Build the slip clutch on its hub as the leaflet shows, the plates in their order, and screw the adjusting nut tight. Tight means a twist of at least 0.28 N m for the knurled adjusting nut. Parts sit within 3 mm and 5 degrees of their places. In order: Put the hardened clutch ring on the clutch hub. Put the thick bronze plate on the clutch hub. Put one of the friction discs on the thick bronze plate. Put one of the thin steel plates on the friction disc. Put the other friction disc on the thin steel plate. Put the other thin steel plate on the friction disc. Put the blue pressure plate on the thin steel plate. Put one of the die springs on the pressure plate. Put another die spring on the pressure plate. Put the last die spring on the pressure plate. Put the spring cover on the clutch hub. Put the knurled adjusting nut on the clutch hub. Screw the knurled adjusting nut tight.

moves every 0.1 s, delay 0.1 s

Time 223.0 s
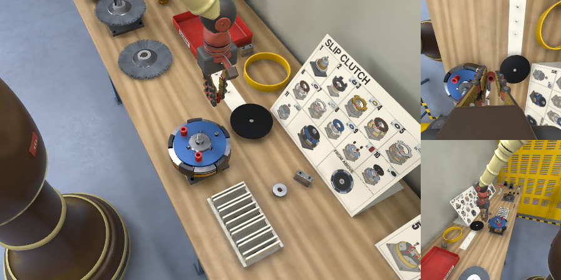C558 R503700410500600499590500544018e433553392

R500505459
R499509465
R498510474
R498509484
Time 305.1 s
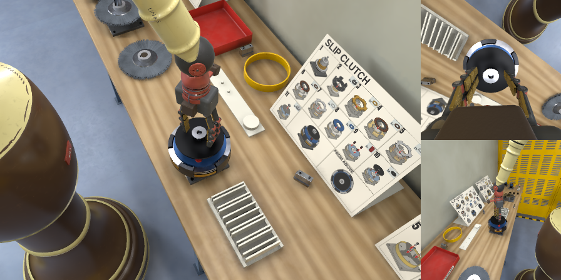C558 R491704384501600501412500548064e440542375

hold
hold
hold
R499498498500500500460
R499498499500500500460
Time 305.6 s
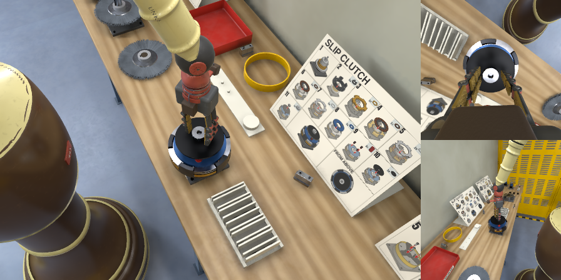C558 R491704384501600500412500548052e441542375

R499498499500500500460
hold
hold
R499499499500500500460
R499499499500500500490
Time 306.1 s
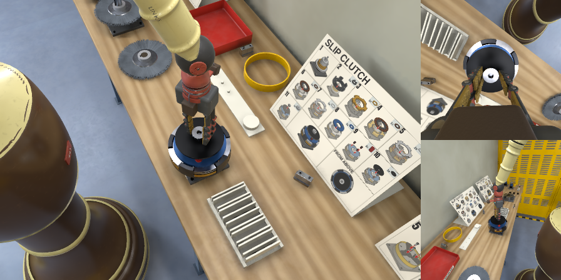C558 R491703384501600500412500548041e441542375

R499499499500500500490
R499499499501500500490
hold
R499499499500500500500
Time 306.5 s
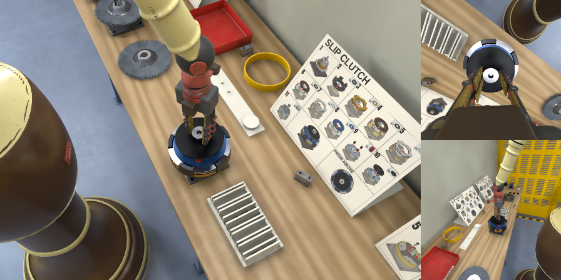C558 R491703384501600501412500548040e441542375

hold
hold
hold
R499498499
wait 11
R499498499500500500521
hold
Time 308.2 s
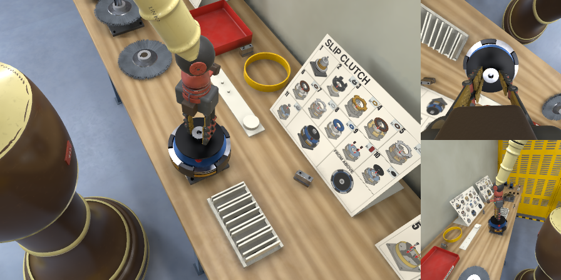C558 R491703384501600501412500548040e440542375

hold
hold
hold
hold
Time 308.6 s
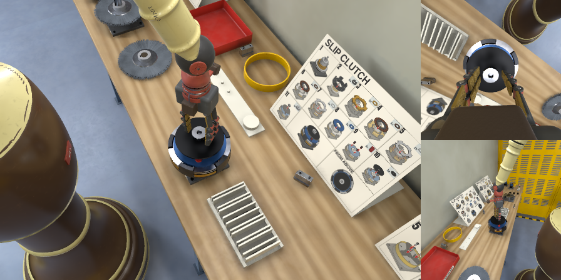C558 R491703384501600500412500548061e440542375

hold
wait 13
R499499499500493500500
R499499499500481500500
R499498499500472500500
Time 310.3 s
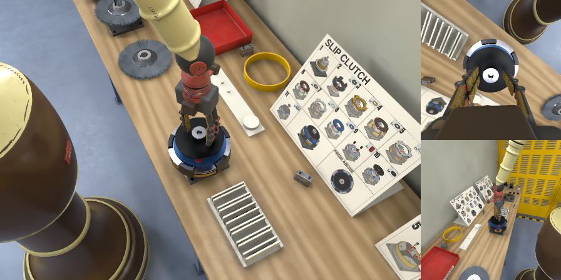C558 R491704384500600500409500541061e441542375

R499498499500469500500
R499498499501469500500
R499499499501469500500
R499499498500469500500
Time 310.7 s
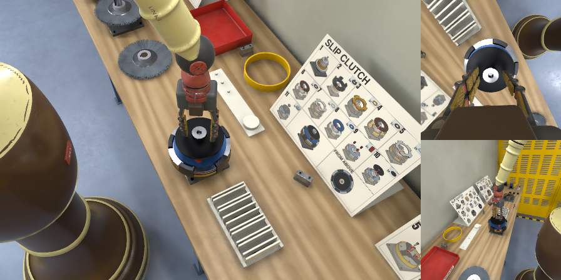C558 R491703384500600501400500502061e441542375

R499498498500469500500
R499498499500469500500
R499498499500469500500
R499499499500469500500
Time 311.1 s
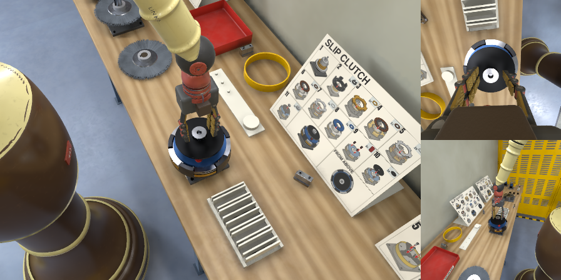C558 R491703384500600501410500457061e440542375

R499498499500469500500
R499498499500469500500
R500498499501470500500
R499499499501470500500
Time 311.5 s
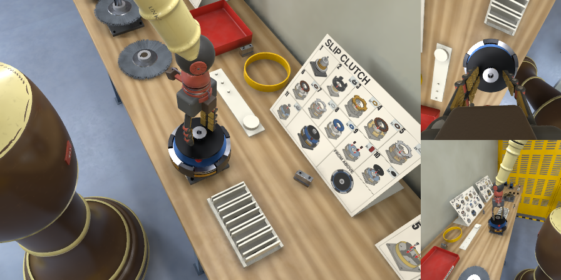C558 R491703384499600500444500417061e441542375

R499499499500469500500
R499498499500469500500
R499498499500469500500
R499498498500469499500
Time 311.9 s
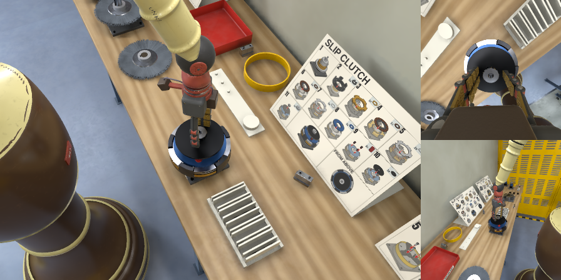C558 R491703384499600500481500402061e441542375

R499499499500469500500
R499499499500469500500
R500499499500469500500
R499498499500470500500
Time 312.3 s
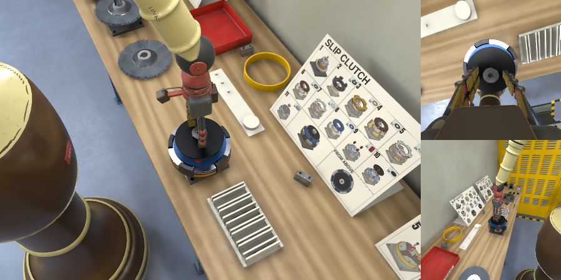C558 R491704384499600500533500406061e441543375

R499498499500470500500
R499498499501469500500
R499498499501469500500
R499498498500469500500
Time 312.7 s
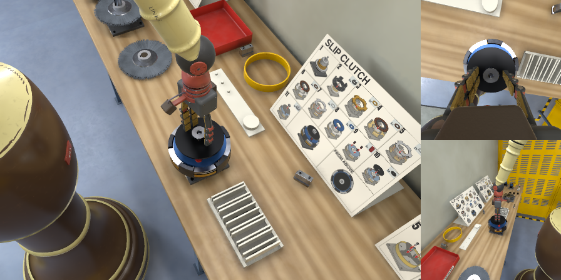C558 R491703384499600500571501430061e441542375

R499499499500476500500
R499499499500488500500
hold
R499498499
